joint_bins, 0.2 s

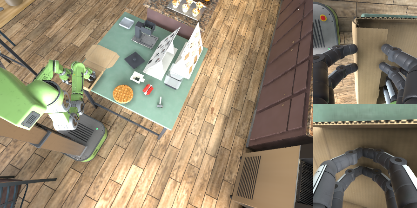R joints -31 -21 57 65 140 103 -2, 469 -2 774, 30 2 -95, -95 0 -30, 0, tips 18 -7 146, 18 2 144, -18 0 143, -18 -8 146. L joints -23 -29 32 116 121 140 -32, 352 99 822, 19 0 -98, 98 2 19, 38, tips 18 35 147, 18 -19 141, -18 -19 141, -18 35 147. Torso joints 676. Base. Camera -22 -723 2064, 38 7 -92, 43 -89 11

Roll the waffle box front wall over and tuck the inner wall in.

128 127 128 129 128 128 128 1 128 128 128 128 128 128 128 128 128 128 128 128 131 127 143 120 115 148 110 46 128 132 129 128 125 129 128 124 130 128 132 130 128 128 128 128
